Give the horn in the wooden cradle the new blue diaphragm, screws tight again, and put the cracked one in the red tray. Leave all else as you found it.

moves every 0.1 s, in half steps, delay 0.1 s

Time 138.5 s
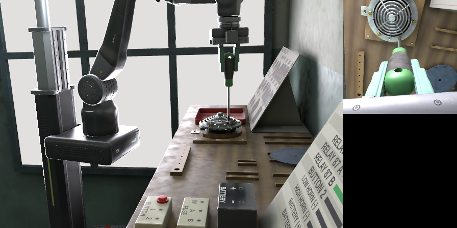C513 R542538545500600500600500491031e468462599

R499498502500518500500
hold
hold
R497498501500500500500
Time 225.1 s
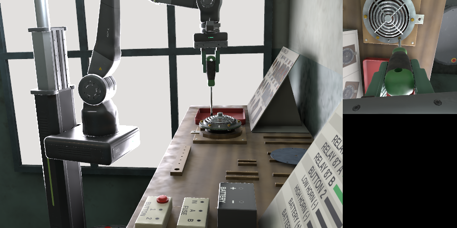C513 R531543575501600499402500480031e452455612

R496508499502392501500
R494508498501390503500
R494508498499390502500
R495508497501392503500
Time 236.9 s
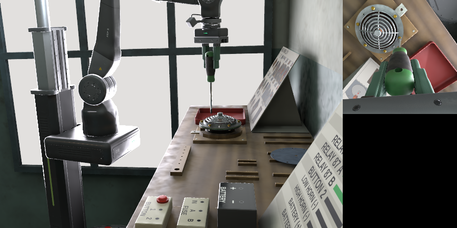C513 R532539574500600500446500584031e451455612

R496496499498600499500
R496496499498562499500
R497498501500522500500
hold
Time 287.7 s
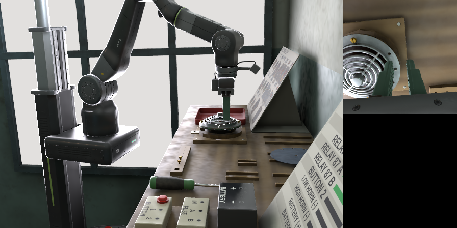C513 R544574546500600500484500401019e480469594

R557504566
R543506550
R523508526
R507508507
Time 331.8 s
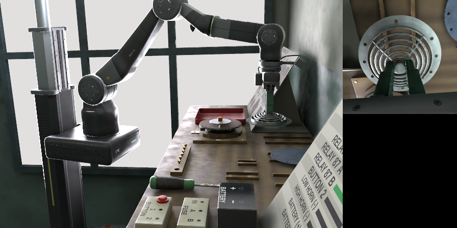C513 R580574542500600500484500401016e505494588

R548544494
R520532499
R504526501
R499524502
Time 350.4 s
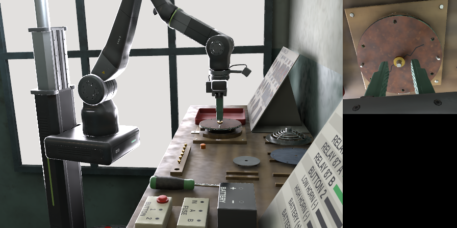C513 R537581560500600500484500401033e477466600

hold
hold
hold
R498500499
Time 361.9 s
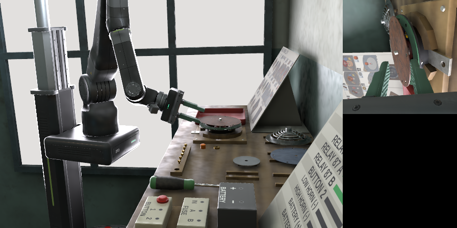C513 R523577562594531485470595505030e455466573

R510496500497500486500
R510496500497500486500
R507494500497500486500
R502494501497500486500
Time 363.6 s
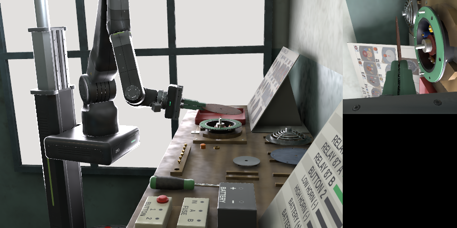C513 R526569566598518495482598502001e455466574

R514492571501468506500
R519490579500468507500
R521490578499468509500
R522488576498466510500
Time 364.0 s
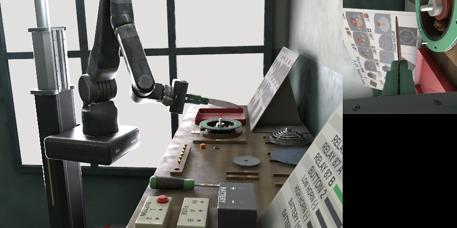C513 R530567582595524519476597497001e456462584

R524492575496464512500
R524502575495464511500
R524512578494466513500
R523520579492470512500
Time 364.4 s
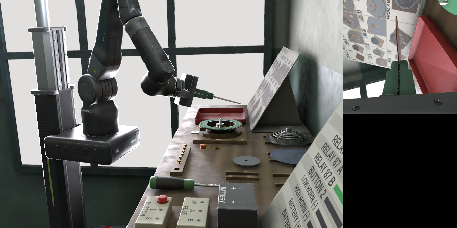C513 R536568599584534543469594486001e459460593

R520522580493474507500
R515522566495482507500
R509516550497488505500
R502508526
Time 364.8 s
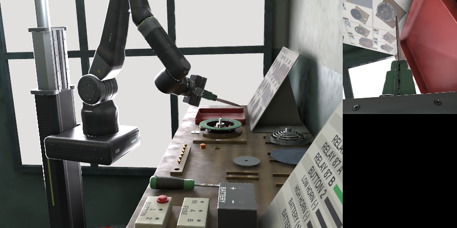C513 R539573613574541553466591477001e465461598

R499502509
hold
R497498501
R500502500
R507520500
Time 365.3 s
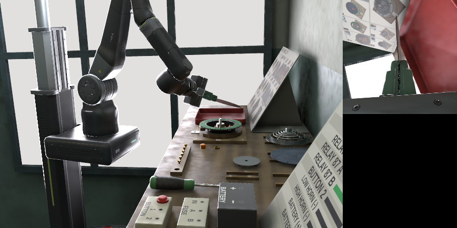C513 R539573614574541553467591476001e466461598

R516538499
R513536499501498498500
R503524499498498499524
R497510501
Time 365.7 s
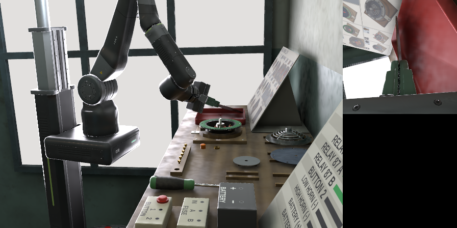C513 R542581614574541554467591476001e474466593

R497502501
hold
hold
R499498502
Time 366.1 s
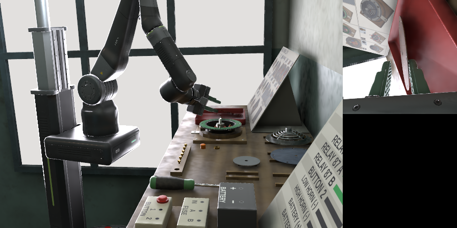C513 R542581614574541554467591475025e475467593

hold
R504498505499500502500
R508498506498500503500
R503504502497500505500
R497514498495500507500
R492518497492500512500
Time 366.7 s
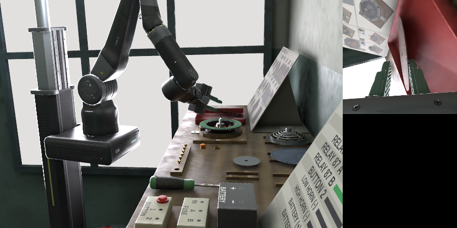C513 R543582615572544553464590474025e475466594

R491518499487500518500
R490518498485500521500
R491520496483500525500
R492520494480500525500
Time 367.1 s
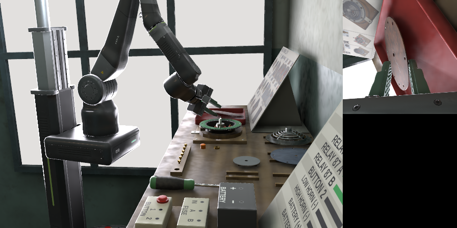C513 R541587614565559548452581466025e472464600

R492518494480500525500
R492512494484500520500
R492506494487502515500
R489496495
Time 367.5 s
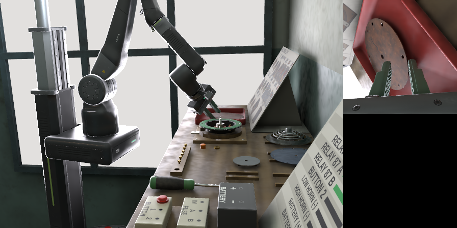C513 R540590612554575539440567456024e470462607

R487488494498500503500
R492490494
hold
hold
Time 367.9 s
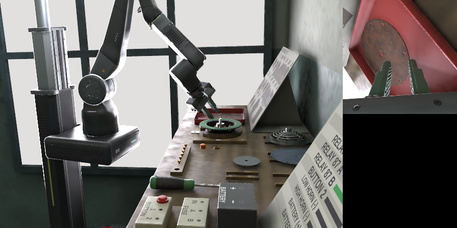C513 R538589611552577537438564455025e468460607

R494482501
R491464499
R487454494
R486450485
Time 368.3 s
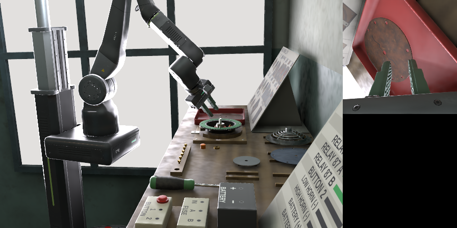C513 R537584611552577538438564455025e461458609

R481444453500508500500
R477442418501518503500
R474452394501520503500
R476466384499520502500
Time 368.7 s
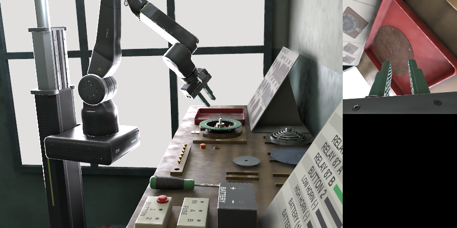C513 R533572598554577533434564460025e449454609

R482482375499524502500
R488494373498526503500
R504504374499524504500
R522510377501524503500
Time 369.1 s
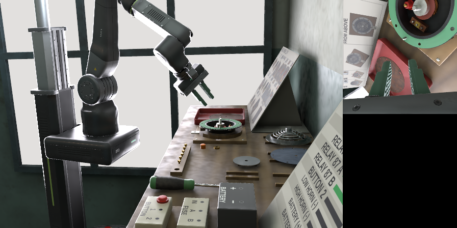C513 R530568570558578523427562472025e450456601

R533512375499524502500
R539512374497522501500
R547514377497522501500
R553518381499524502500
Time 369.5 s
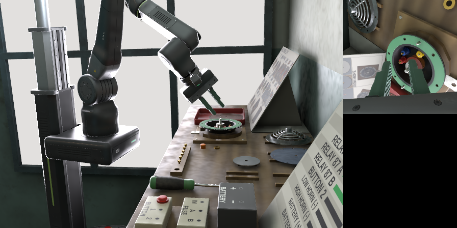C513 R537571543560579513422561485025e460462588

R556524383499528502500
R560530388497530501500
R565542396497530501500
R568550409498528499500
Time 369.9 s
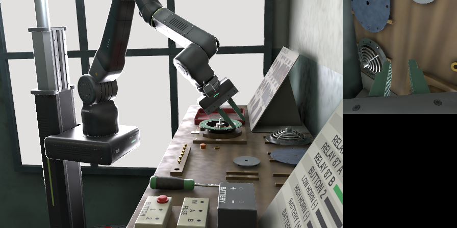C513 R550576517560580500420560501025e473473575

R564550432497522498500
R552542456497516498500
R531526480
R511514495
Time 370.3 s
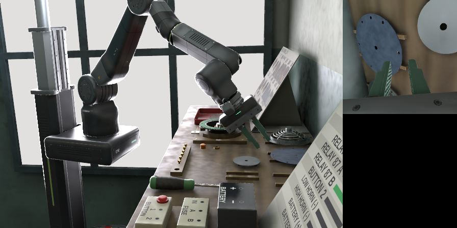C513 R563586503559580491421560512025e482483568

R502506501
hold
hold
hold
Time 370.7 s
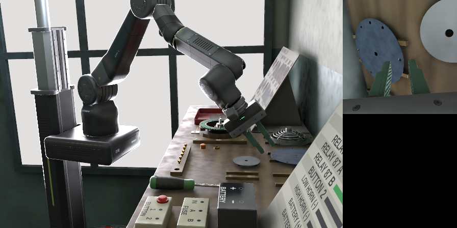C513 R564588503560580491421560512025e483484567

hold
hold
R499498504
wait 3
R504506501
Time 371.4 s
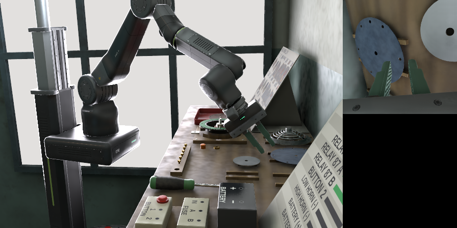C513 R564588503560580491421560512025e483484568

R510516500
R513516499
R511510498
R513502499
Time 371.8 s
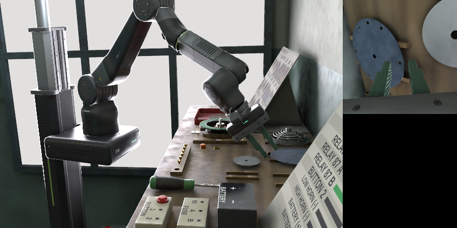C513 R566591503560580491421560512025e485486566

R517500500
R523498499
R527498497
R521498498500502500500
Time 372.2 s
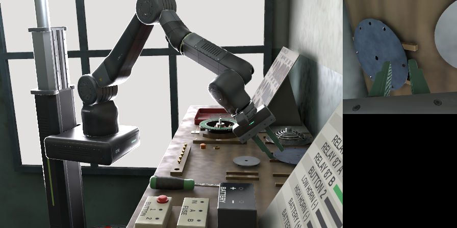C513 R571591502560580491421560512025e488489566

R512498501
R506498502498500499500
R502498501498500496500
R502496501498500492500
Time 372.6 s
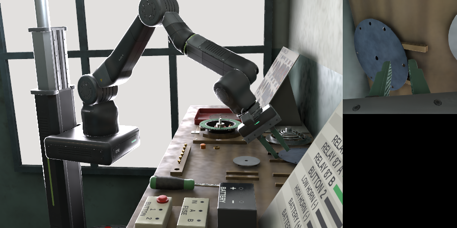C513 R573592502560579490422561513025e489490566

R502492501499500487500
R504490501497500486500
R504486501496500485500
R507478500496500481500
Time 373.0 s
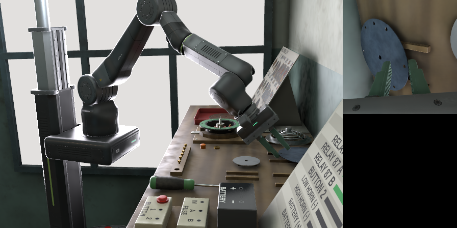C513 R574590501568572489428569512025e487489565

R509472501497500476500
R510468500497500473500
R509470501495498475500
R504482501497498483500
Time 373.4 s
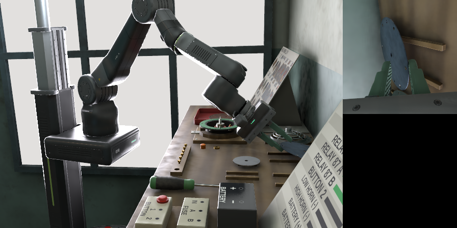C513 R576584501580558487442581509025e483487563

hold
hold
hold
R506490502498500492500
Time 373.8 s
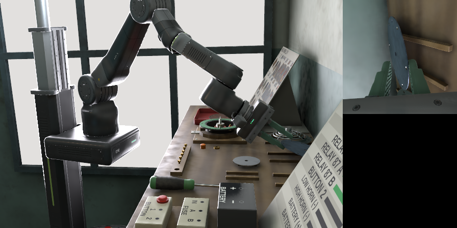C513 R576583501582556487445583509025e483487563

R512480501498500482500
R510478500497500483500
R508480498496500488475
R506486502
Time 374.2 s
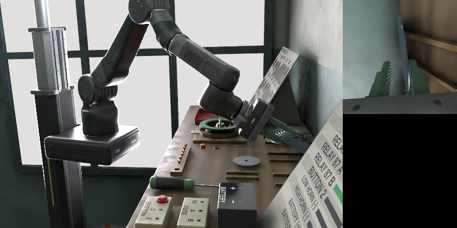C513 R579579501588546486454589507025e482488561

hold
hold
hold
hold
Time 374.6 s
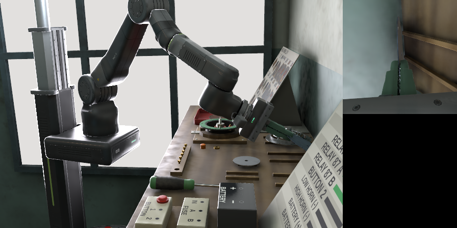C513 R578579501587547486454588507001e481487561

hold
R498482503
R487468505
R463458515499500494500
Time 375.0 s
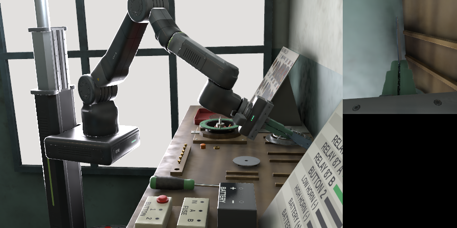C513 R577576501587547486454589507001e480485562

R437456527
R414454543501500496500
R400458557501500496500
R396468566498500496500
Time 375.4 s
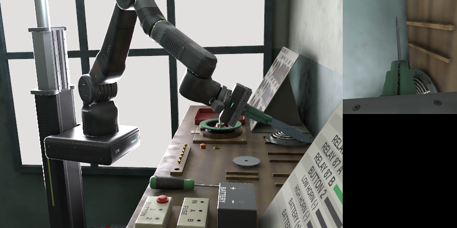C513 R560567509589544486457590507001e467473569

R400478574
R409488585499498497500
R420492595501498496500
R428494604501498496500
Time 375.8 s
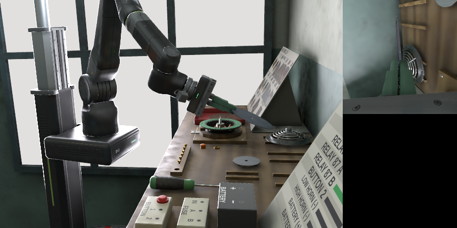C513 R539564527590541485459591507001e454463580

R434496610499500497500
R446502616499500497500
R459508615501498496500
R473508598501498496500
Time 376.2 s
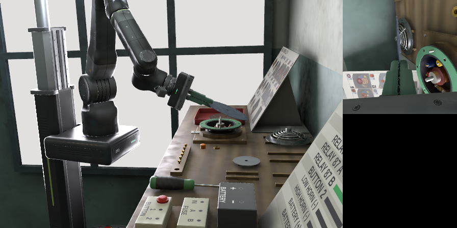C513 R527564551591539485462592507001e446457591

R485508575499498497500
R493508541
R498508513
hold
